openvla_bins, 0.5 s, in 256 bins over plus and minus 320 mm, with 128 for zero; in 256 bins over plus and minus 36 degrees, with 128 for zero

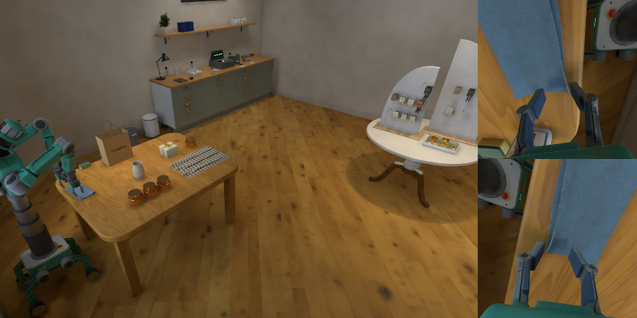R -1317 284 2384, 6 81 58, 56 -51 66, 43. L -1484 223 2485, 6 81 58, -56 51 -65, 43. Base. Camera 2291, -1 -85 -52

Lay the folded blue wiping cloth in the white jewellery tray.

129 136 132 130 128 128 95 129 136 133 129 129 127 95 128 128 128
